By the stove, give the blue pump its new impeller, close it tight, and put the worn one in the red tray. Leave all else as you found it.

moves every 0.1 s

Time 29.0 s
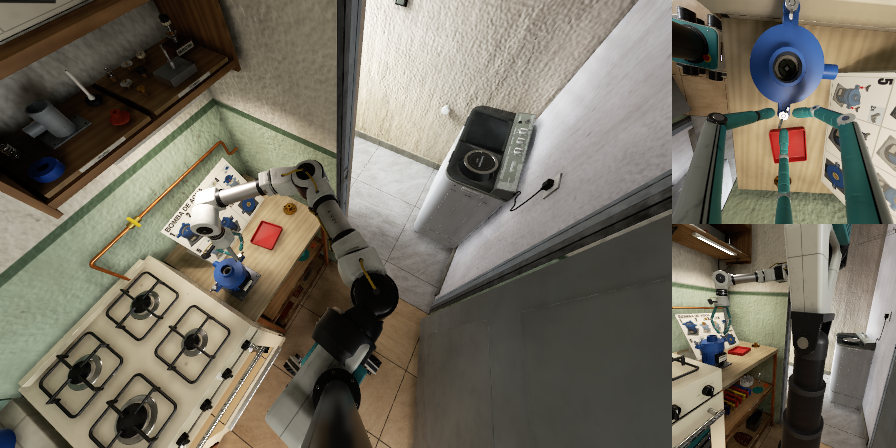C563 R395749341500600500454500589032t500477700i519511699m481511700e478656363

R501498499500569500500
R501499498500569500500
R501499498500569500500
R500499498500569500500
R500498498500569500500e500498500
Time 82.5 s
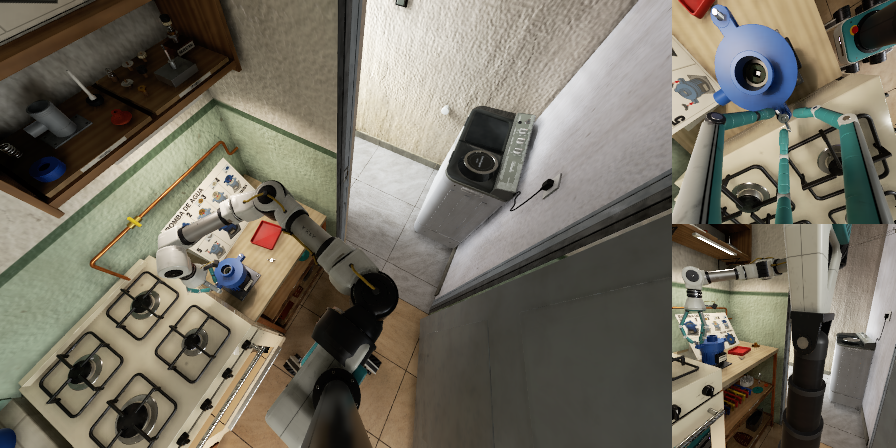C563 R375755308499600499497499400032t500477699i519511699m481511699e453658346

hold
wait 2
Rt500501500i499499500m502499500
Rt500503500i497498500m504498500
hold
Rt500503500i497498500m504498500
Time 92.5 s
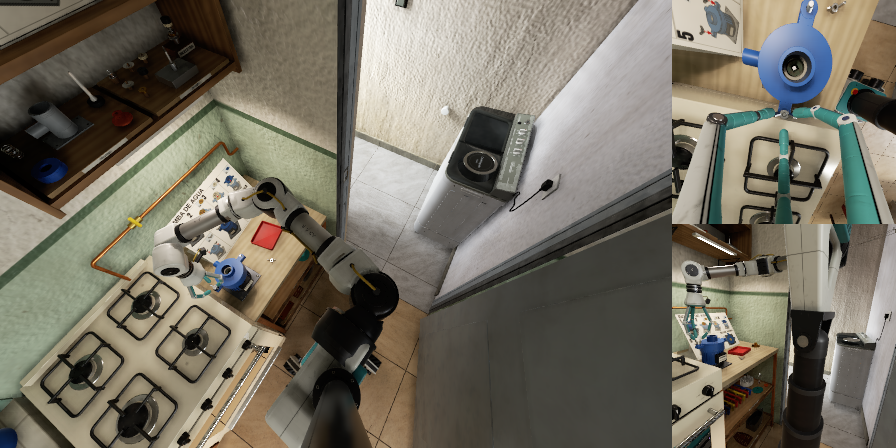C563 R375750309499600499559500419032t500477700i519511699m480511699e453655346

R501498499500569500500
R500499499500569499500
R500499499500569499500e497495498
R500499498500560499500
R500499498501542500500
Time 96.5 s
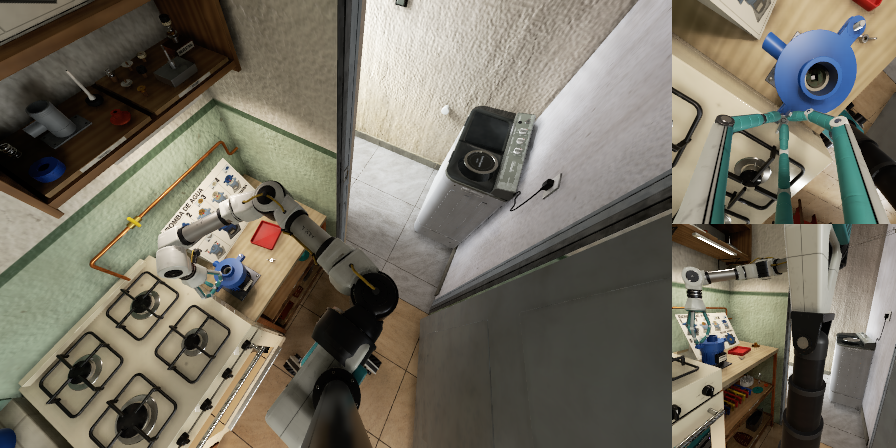C563 R375755308500600499595500468012t500488699i510507699m489507699e452658345

R500500498500429500500
R500500498500428501500t500512496i487488494m514491494
R500500498500428500500i488488494
R500500498500429500500
R500499498500429500500
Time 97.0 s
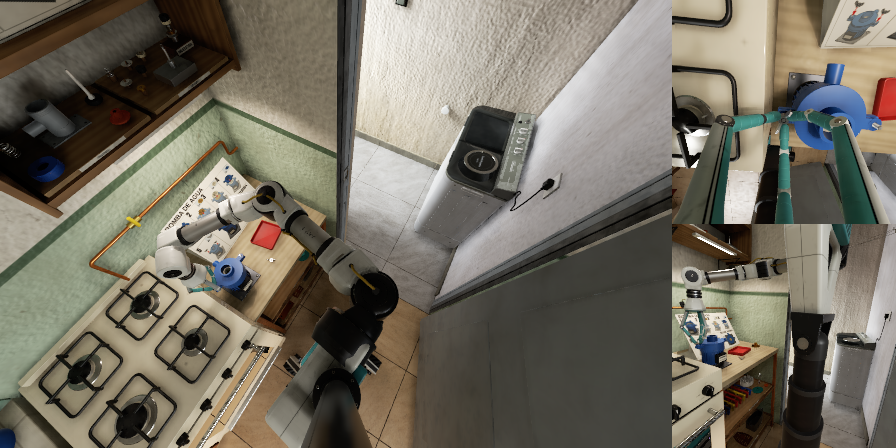C563 R375755308501600500577500564012t500488699i510507699m489507699e452657345

R500499498500429500500
R500499498500429500500
R501499498500429500500t500510496i491489495m512492495
R501499498500429500500t500508497i493490496m509494496
R501499498500429500500e501500501
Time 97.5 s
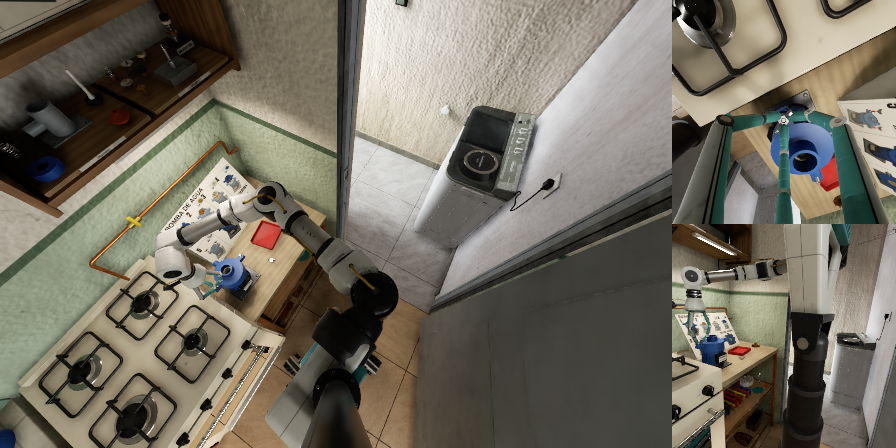C563 R375755308500600500486500599012t500488699i510506699m489507699e452659346

R501499498500429500500
R501499499500429500500
R501499499500429500500
R501499499500429500500
R501499499500429500500
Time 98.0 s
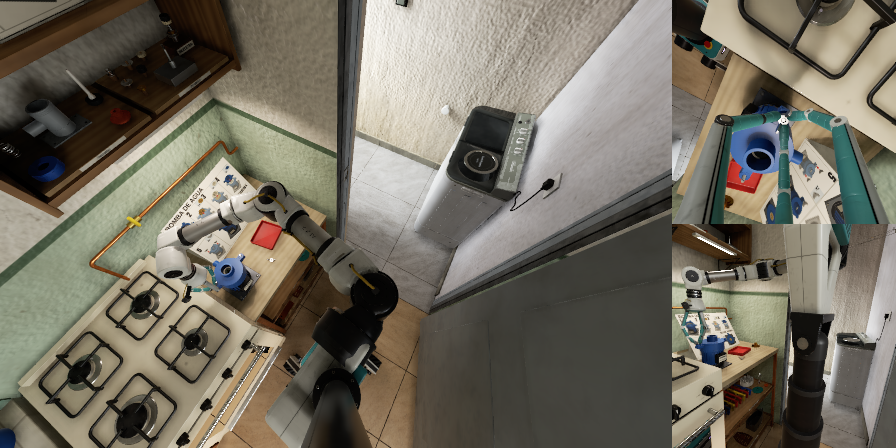C563 R376755309500600500409500540012t500488699i510506699m489507699e453659346

R501499499500441500500
R501499499500462500500
hold
hold
Rt500510497i491489495m511493496
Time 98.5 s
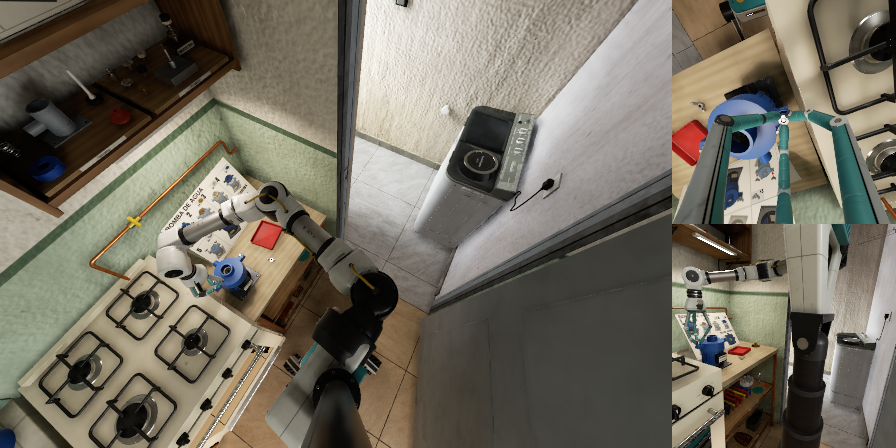C563 R376755309500600500401500488012t500488699i510506699m489507699e453659347

Rt500511496i490488494m512492495
Rt500509497i492490496m510494496
Rt500503499i497497499m503498499
Rt500499500i500501500m499500500
Rt500498500i501501500m499501500
Rt500498500i502500500m498501500
Rt500497500i502500500m498501500
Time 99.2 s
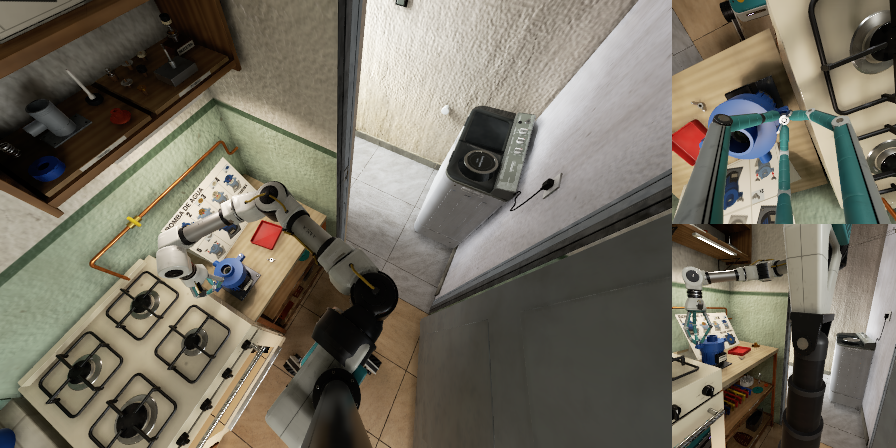C563 R376755309500600500401500488017t500485699i512508699m487508699e454659347

Rt500494500i506502500m495502500
Rt500493500i508504500m495503500
Ri507503500m496502500
Ri503501500
R500498498m499501500
R500493498501502500500i499500500
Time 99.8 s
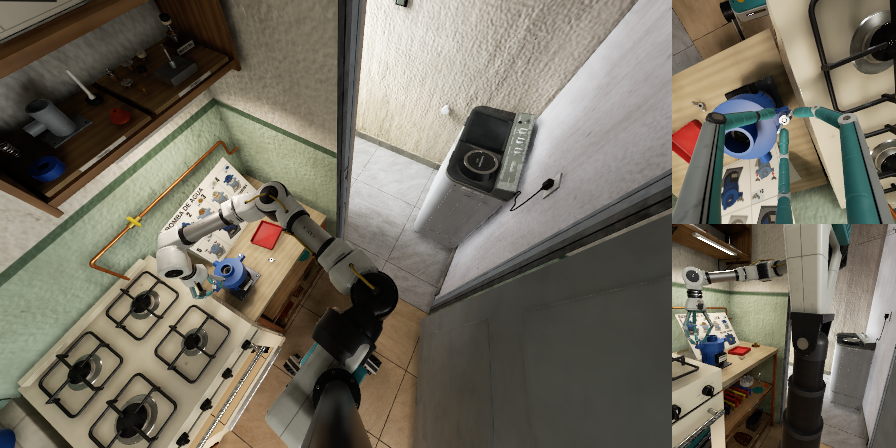C563 R376755309500600500401500488032t500478699i520511699m481511699e453659347

R500488498501504500500i499500500
R500484498500505500500
R500483499500509500500
R500488499500526500500
R500493499500546500500e498494499
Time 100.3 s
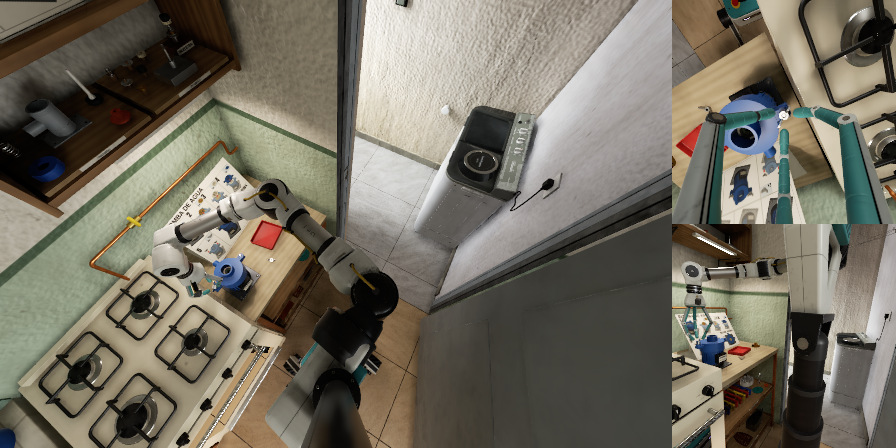C563 R376749309500600500400500501032t500478699i520511699m481512699e454657347

R500497498500560500500
R500498499500566500500
R500498498500568500500
R500499498500569500500
R500499498500569500500
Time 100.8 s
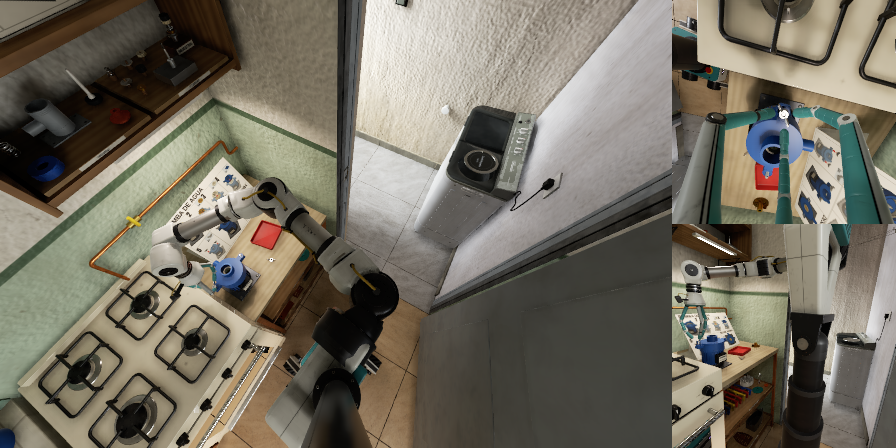C563 R376748308500600500439500579032t500478699i519511699m481512699e453655346

R500499498500569500500
R501499499500569500500
R501499499500569500500e500496500
R501499499500569500500
R500499499500569500500
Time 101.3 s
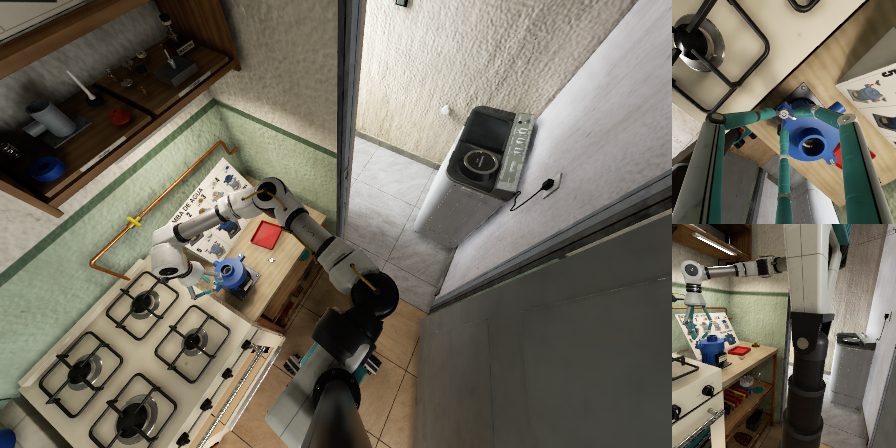C563 R376749308500600500533500594032t500478699i519511699m481512699e453654346

R500499498500569500500
R500499498500569500500
R500499498500569500500
R500499498501569500500
R500499499501569500500
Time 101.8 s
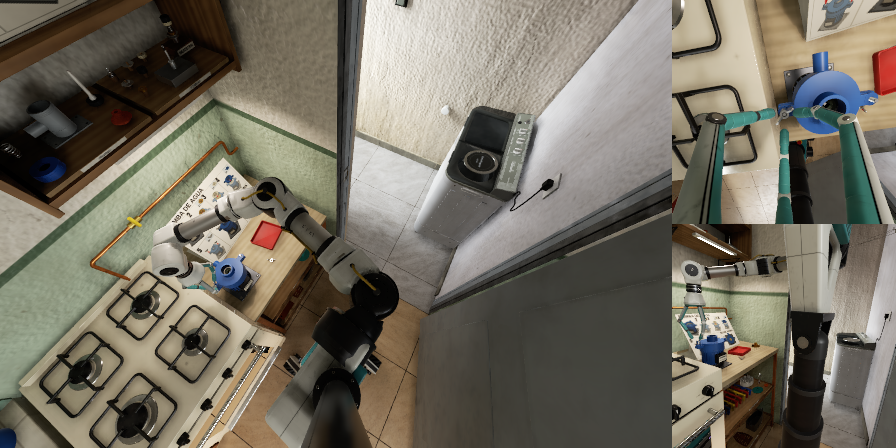C563 R375750308500600499597500524032t500478699i519511699m481512699e453654346

R500499499500569500500e498496499
R500499499500569500500
R500499498500569500500
R500499498500569500500
R500499498500569500500
